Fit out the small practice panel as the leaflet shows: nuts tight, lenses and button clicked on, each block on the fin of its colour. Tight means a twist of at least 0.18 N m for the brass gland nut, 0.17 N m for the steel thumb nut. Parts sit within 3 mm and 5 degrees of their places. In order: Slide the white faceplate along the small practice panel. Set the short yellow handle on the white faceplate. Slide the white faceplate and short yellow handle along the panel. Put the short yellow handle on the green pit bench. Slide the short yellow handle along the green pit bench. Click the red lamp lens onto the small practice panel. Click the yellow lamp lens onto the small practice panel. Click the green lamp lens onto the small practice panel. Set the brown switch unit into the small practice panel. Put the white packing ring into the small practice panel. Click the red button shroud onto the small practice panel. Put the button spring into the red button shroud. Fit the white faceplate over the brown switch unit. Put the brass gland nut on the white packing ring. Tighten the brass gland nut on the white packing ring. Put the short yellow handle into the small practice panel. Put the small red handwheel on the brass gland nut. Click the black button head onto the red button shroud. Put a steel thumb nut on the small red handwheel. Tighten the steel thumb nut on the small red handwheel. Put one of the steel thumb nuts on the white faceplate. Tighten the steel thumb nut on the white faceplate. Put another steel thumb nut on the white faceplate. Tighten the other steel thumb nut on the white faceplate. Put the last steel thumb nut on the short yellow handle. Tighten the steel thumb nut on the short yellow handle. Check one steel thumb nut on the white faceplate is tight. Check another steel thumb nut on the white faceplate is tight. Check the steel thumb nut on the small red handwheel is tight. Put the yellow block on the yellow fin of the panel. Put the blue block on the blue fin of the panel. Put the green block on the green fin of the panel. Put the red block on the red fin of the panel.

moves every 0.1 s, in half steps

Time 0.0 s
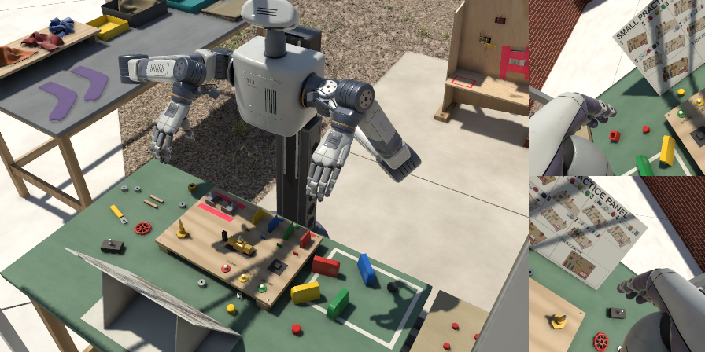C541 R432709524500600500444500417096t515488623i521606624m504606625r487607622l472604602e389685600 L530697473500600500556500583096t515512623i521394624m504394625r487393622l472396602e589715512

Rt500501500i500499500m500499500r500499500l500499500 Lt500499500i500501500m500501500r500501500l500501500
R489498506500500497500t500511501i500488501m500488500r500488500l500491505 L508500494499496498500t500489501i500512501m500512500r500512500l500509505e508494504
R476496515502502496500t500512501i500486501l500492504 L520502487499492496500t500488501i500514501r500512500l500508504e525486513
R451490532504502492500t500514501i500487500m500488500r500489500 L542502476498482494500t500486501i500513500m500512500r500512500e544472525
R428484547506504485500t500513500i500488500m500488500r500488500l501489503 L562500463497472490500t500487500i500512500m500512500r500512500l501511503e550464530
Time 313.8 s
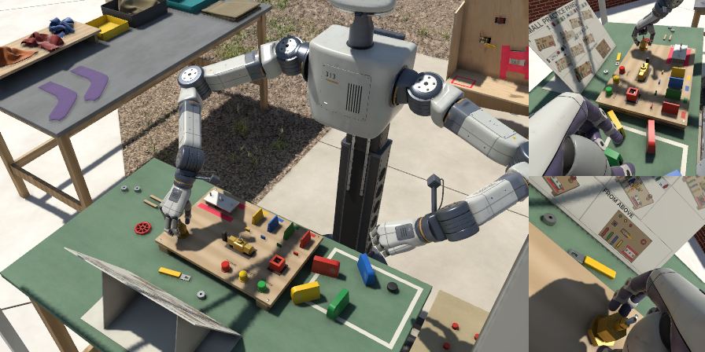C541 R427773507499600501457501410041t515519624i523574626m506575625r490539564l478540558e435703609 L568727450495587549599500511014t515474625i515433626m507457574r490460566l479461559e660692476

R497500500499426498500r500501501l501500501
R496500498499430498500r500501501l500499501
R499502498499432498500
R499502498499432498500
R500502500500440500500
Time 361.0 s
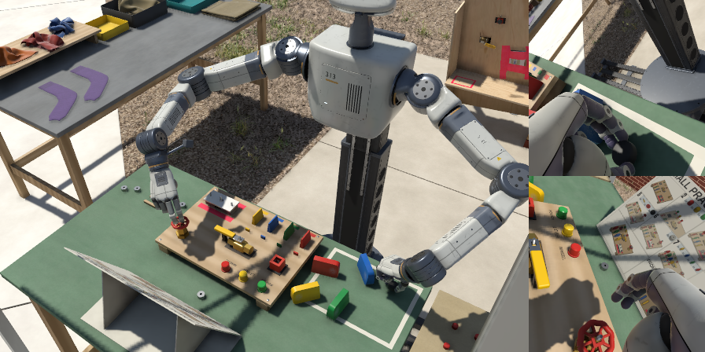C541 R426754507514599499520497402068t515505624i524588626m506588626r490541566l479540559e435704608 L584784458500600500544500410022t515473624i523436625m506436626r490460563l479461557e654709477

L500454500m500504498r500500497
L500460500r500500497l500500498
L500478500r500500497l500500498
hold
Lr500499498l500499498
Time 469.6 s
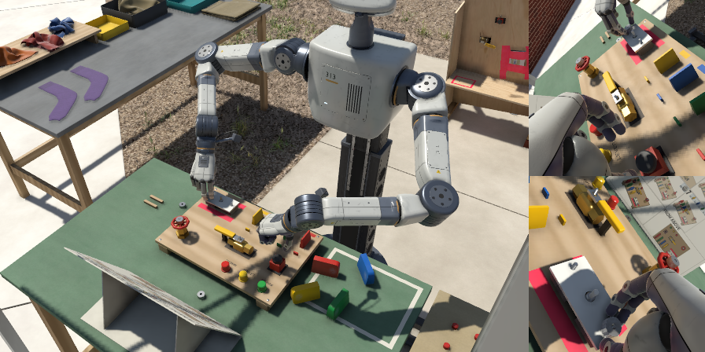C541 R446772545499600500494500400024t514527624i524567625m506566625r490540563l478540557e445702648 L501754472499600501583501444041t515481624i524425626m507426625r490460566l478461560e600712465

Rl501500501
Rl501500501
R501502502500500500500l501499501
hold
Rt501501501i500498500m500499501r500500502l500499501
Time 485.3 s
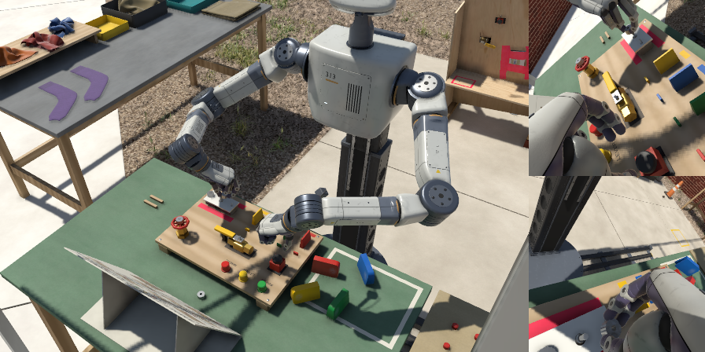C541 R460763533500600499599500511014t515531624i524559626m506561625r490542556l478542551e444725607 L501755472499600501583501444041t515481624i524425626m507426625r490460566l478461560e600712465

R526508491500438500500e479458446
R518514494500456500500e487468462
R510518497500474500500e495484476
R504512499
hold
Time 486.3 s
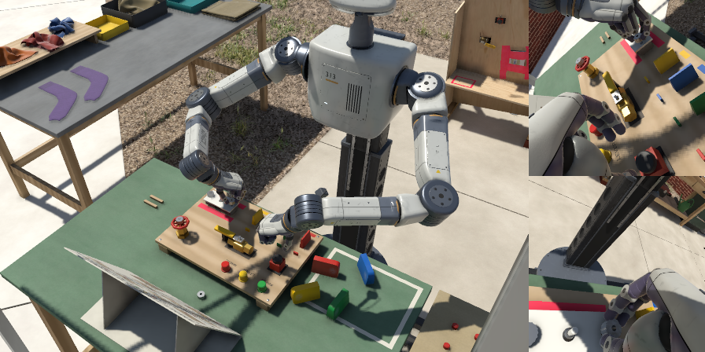C541 R465768532501600500590499543014t515531624i523559626m506561625r490543556l478542551e442719598 L501754472499600501583501444041t515481624i524425626m507426625r490460566l478461560e600712465

R500512500
R500512500
R502510499
R502510499
R502506499t500510497i499494498m501495498
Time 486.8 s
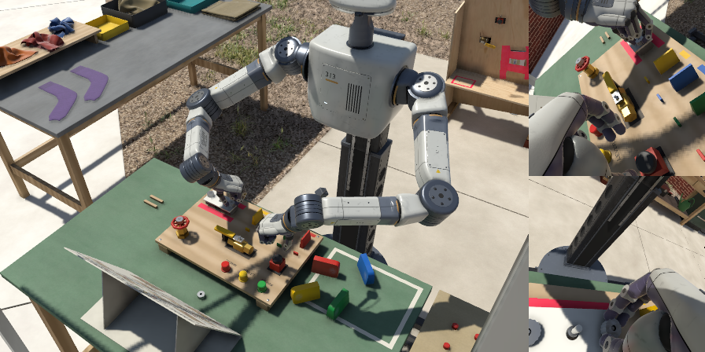C541 R465771532501600500590500543014t516531624i523559626m506561625r490543556l478542551e442720598 L501754472499600501583501444041t515481624i524425626m507426625r490460566l478461560e600712465

R502506499t500511497
Rt500512497i499494498m500495498
hold
hold
R499504498500546500500
R499504498500592500500
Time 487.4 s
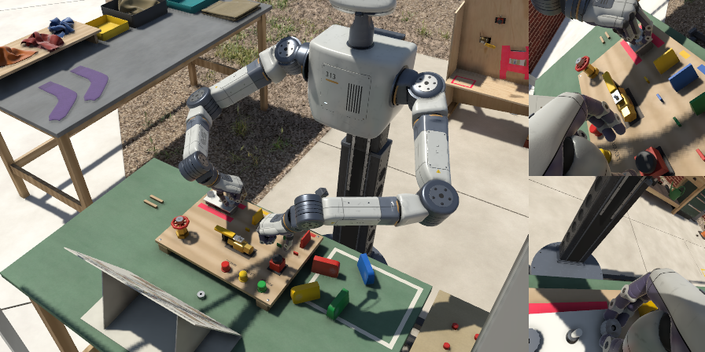C541 R465771532500600500597500526014t516531624i524559626m506561625r490543556l478542551e442720600 L501755472499600501583501444041t515481624i524425626m507426625r490460566l478461560e600712465

R500504500500620500500
R500504500500622500500e496484611
R502504499500622500500
R500504497498622501500
R500504497497614500500
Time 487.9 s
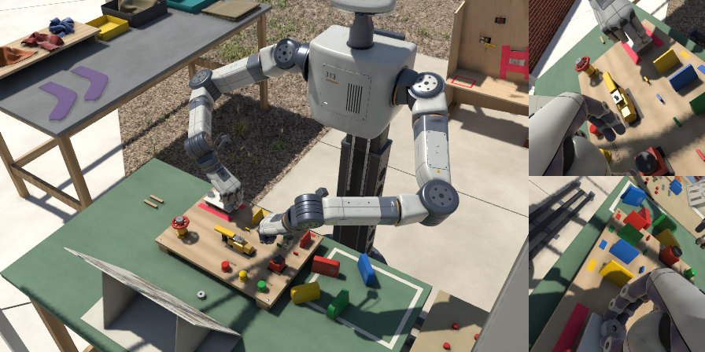C541 R465771532499600500573501431014t515531624i523559625m506561625r490543556l478542551e441717624 L501754472499600501583501444041t515481624i524425626m507426625r490460566l478461560e600712465

R502504499497608500500e516492571
R502504499499604498500e535532556
R503504498500604500500e559578541
R502504499500608500500e574600522
R500504497498616501500
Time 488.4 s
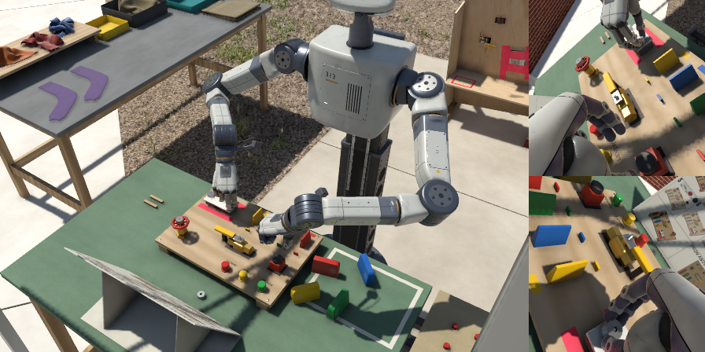C541 R465771532500600500491500400014t513531624i523558625m506561625r490543556l478542551e451726636 L501754472499600501583501444041t515481624i524425626m507426625r490460566l478461560e600712465

R499504498500622503500
R499504498501622502500t504513496m500494498
R499504498501624502500
R499504498501624502500
R499504498501608502500
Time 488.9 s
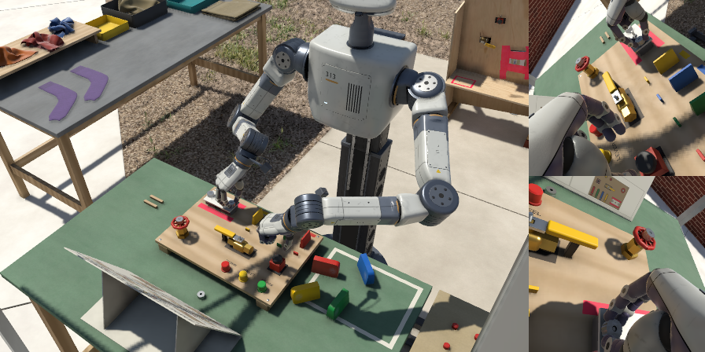C541 R465771532500600500410500456014t514531624i523558625m506561625r490543556l478542551e473752621 L501754472499600501583501444041t515481624i524425626m507426625r490460566l478461560e600712465

R502502499501562502500
R502502499501524502500
hold
Rt505512497
Rt504510497i499496499m500494498
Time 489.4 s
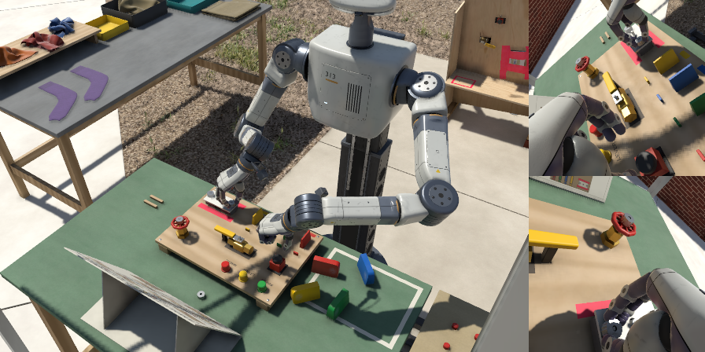C541 R465771531499600501404499473014t514531624i523559625m506562625r490543556l478542551e478756613 L501754472499600500583501444041t515481624i524425626m507426625r490460566l478461560e600712465

Rt501504499i500498499m500498499
R501502502499500498500t499499500i500501500m500501500
Rt499497500i500503500m500503500
R501500502499498498500t500495500i500504500m500505500
R501500502500466500500t500496500
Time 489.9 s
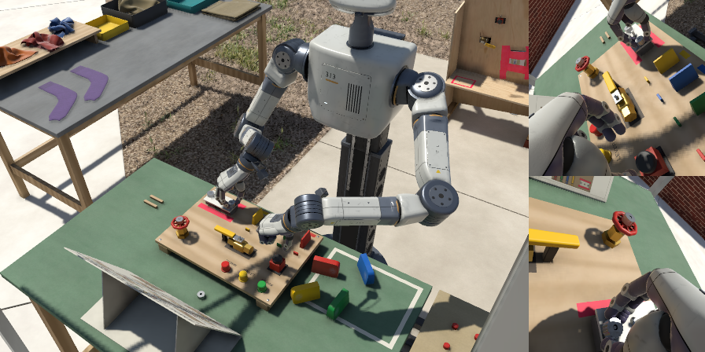C541 R466771531500600500404500471022t513527624i524562625m507566625r490543556l478542551e479756614 L501754472499600501583501444041t515481624i524425626m507426625r490460566l478461560e600712465

R500498503500424500500t500499500i500502500m500502500
R498498504500396500500t501500500i500504500r500498502l500499501e419430599
R498500504499386498500r500499504l501498505
R498500501499386498500l500499504
R500498500499386498500r500499506l500499503
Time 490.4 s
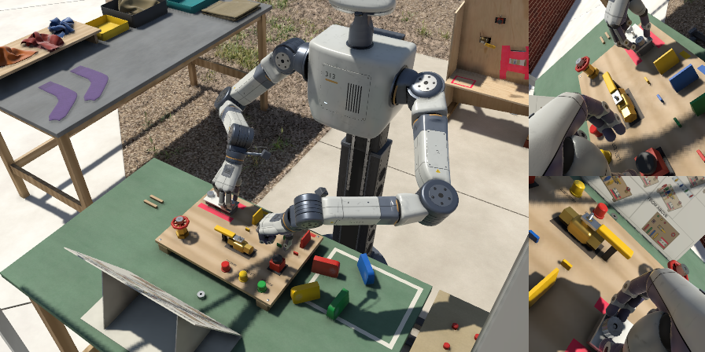C541 R465771532499600501462501408025t514527624i524567625m507567626r490542560l478540555e461740633 L501754472499600501583501444041t515481624i524425626m507426625r490460566l478461560e600712465

R500498500498390497500l500500502
R499498498498392497500r500499504
R497498500498394497500t501500500l500500502e438416484
R496498498498398497500r500500502e448436464
R493498498499398498500l500500502
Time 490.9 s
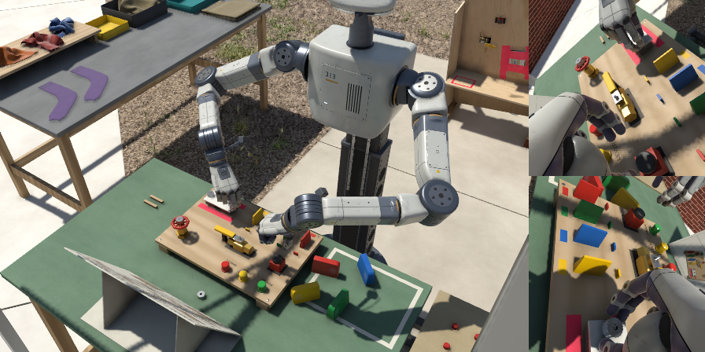C541 R465771532500600501549501413025t515527624i524567625m507567625r490540565l478540558e445719634 L501754472499600500583501444041t515481624i524425626m507426625r490460566l478461560e600712465

R496500498499394498500
R499498498499388498500
R500498497500386497500
R500498497500386497500l501499501
R500498497502386499500
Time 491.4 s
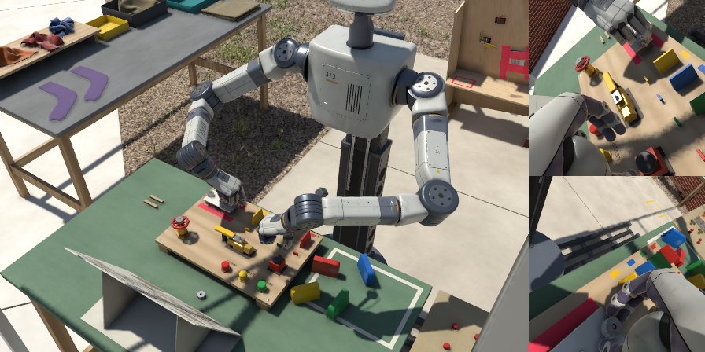C541 R464771532501600500599499489025t515527624i524567625m507567625r490540566l479539559e443723614 L501754472499600500583501444041t515481624i524425626m507426625r490460566l478461560e600712465

R500500497500388500500
R502502496500386500500e494476399
R500502497501406502500e486456418
R497500500501448502500
R498500501503482500500
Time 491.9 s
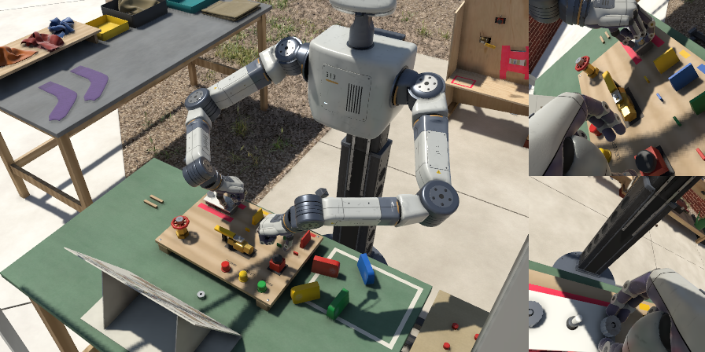C541 R465772531501600500583500557025t515527624i524567625m507567625r490540566l479539560e441718594 L501755472499600501583501444041t515481624i524425626m507426625r490460566l478461560e600712465

hold
hold
Rt500503501i500495500m500495500
hold
Rt500504500i500495500m500494500
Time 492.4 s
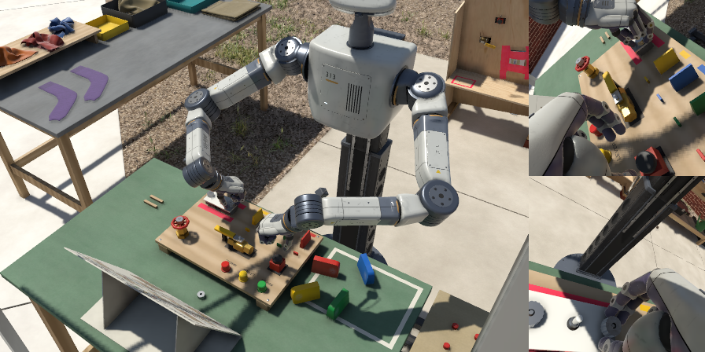C541 R465771531500600501582499557020t515528625i524563626m507563626r490540566l479539560e441718593 L501754472499600501583501444041t515481624i524425626m507426625r490460566l478461560e600712465

R500502500t500506500i500499500m500494500
Rt500506500m500499500
Rt500502499i500497499m500498499
Rt500508497i499494498m499495497r500500498l500500499
Rt501513495i499491497m499491496r500500497l500500497
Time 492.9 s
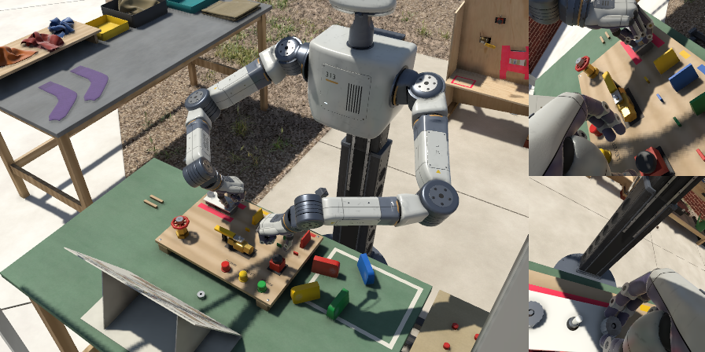C541 R465772531500600501582499557015t515531624i524562625m506561625r490540565l479539559e441718593 L501754472499600501583501444041t515481624i524425626m507426625r490460566l478461560e600712465

R500502500500504500500t501516495i498491497l501500497
R500502500498538501500r500500497
R498500501498580501500r500500497l501501497
R498500501498606501500e489494591
R500500503499612498500r500500497l500500498
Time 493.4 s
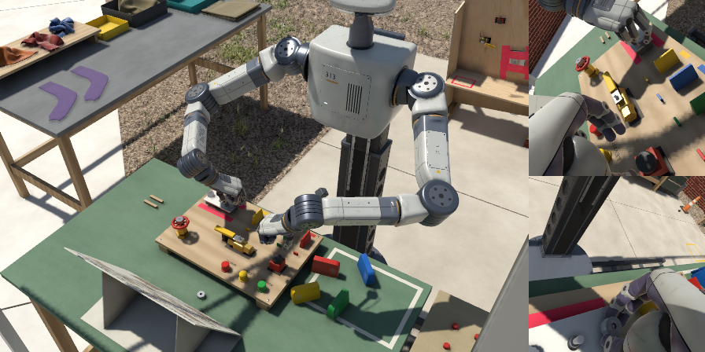C541 R464772531499600500600501507014t514532624i523562625m506560625r491540561l479540554e440718603 L501754472499600501583501444041t515481624i524425626m507426625r490460566l478461560e600712465

R500500503499614498500r500500497l500500498
R500500503499612498500
R500500503500612500500
R500500503498612501500t503514496i499492498r499501498l500501499
R501500502498606501500
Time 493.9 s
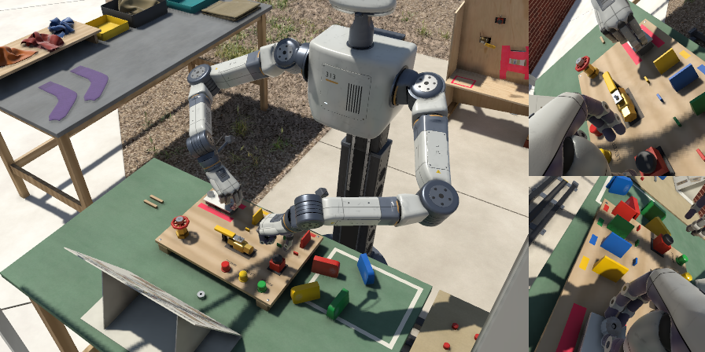C541 R464772532499600501564501423014t514532624i524562625m506560625r490540557l479540552e440713626 L501754472499600501583501444041t515481624i524425626m507426625r490460566l478461560e600712465

R502500503497600500500e512486559
R504502502497596500500r500502499l500501499e527526545
R506502501497596500500e548570537
R506502501500598500500e560596520
R503502500500604500500t505515495r500501499
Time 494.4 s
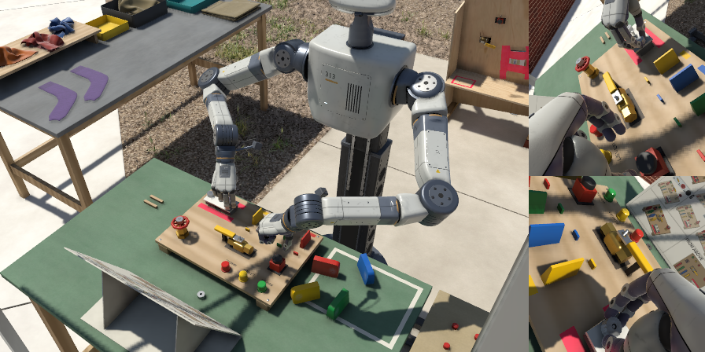C541 R465772532500600500487500401014t513532624i524561625m506560625r490542556l478542551e448721637 L501754472499600501583501444041t515481624i524425626m507426625r490460566l478461560e600712465

R503502500500610500500
R503502500501614502500
R504502499501602502500
R504500499501564502500
hold
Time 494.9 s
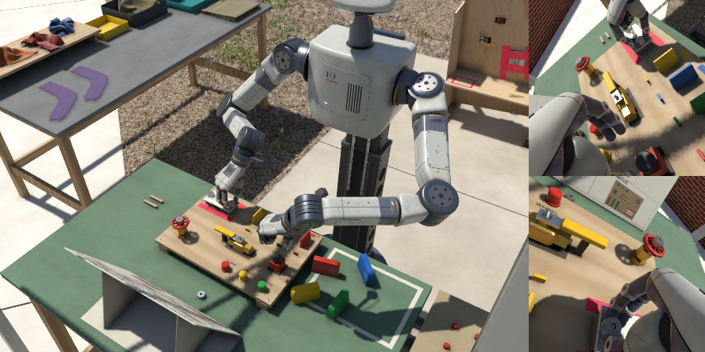C541 R465772532500600500422500437014t514532624i524561625m506560625r490543556l478542551e463744627 L501755472499600501583501444041t515481624i524425626m507426625r490460566l478461560e600712465

R503500498501504502500
hold
R503500498500500500500
hold
Rt504513496m500494497
Rt502506499i499496499m500497499
R503498498t500499500i500501500m500501500
Rt500498500i500503500m500503500
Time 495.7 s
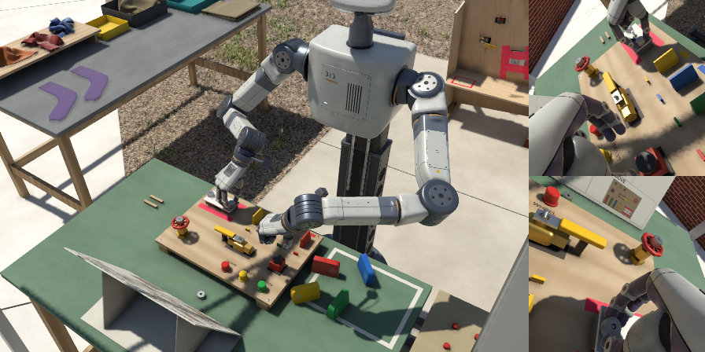C541 R465771532499600500422499437016t514531624i524563626m506561625r490543556l478542551e464744626 L501754472499600501583501444041t515481624i524425626m507426625r490460566l478461560e600712465

Rt500496500i500505500m500505500
R502498499500470500500
R501498502500428500500
R498500504500398500500m500501500r500499502l500499501
R498500504502388499500m500501500r500497503l501497503
